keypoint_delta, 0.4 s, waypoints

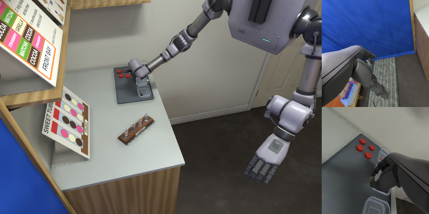R -185 987 1294, 0 100 0, -11 0 99, 3, tips 14 33 124, 21 58 126, 5 44 66, -12 41 59, -27 38 54. L 354 727 449, 0 100 0, 72 0 69, 96, tips 15 12 123, 26 -105 124, 5 -106 125, -16 -106 122, -40 -102 103. Base. Camera 1040, 0 70 72, 100 0 0

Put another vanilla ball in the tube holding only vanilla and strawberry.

R523470356500500505501500496t501506498i499493498m500500500r500500500l500500500 L500500500 B500500500
